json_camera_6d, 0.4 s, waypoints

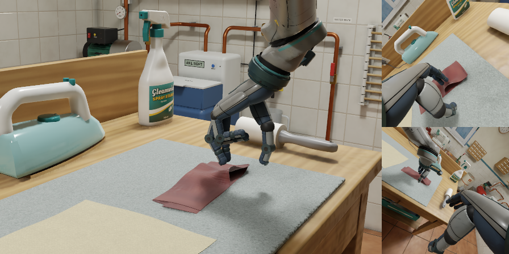R 397 -116 760, -3 96 26, -78 -18 60, 93, tips 15 -10 122, 21 103 119, 4 105 123, -13 105 119, -28 101 98. L 86 48 826, 11 98 18, 87 -1 -50, 55, tips 15 -13 122, 24 -83 123, 7 -82 123, -9 -31 78, -18 -32 70. Camera 1197, 2 -96 -26
{"right": {"position": [0.397, -0.116, 0.760], "rotation": [-0.623, 0.192, -0.759, -0.782, -0.184, 0.595], "gripper": 0.093, "thumb": [0.015, -0.010, 0.122], "index": [0.021, 0.103, 0.119], "middle": [0.004, 0.105, 0.123], "ring": [-0.013, 0.105, 0.119], "little": [-0.028, 0.101, 0.098]}, "left": {"position": [0.086, 0.048, 0.826], "rotation": [0.485, -0.209, 0.849, 0.867, -0.011, -0.498], "gripper": 0.055, "thumb": [0.015, -0.013, 0.122], "index": [0.024, -0.083, 0.123], "middle": [0.007, -0.082, 0.123], "ring": [-0.009, -0.031, 0.078], "little": [-0.018, -0.032, 0.070]}}

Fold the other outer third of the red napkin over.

{"right": {"position": [0.397, -0.116, 0.760], "rotation": [-0.623, 0.192, -0.758, -0.782, -0.184, 0.596], "gripper": 0.093, "thumb": [0.015, -0.010, 0.122], "index": [0.021, 0.103, 0.119], "middle": [0.004, 0.105, 0.123], "ring": [-0.013, 0.105, 0.119], "little": [-0.028, 0.101, 0.098]}, "left": {"position": [0.093, 0.058, 0.824], "rotation": [0.486, -0.208, 0.849, 0.866, -0.013, -0.499], "gripper": 0.055, "thumb": [0.015, -0.014, 0.122], "index": [0.024, -0.082, 0.123], "middle": [0.007, -0.081, 0.123], "ring": [-0.009, -0.031, 0.078], "little": [-0.018, -0.033, 0.070]}}
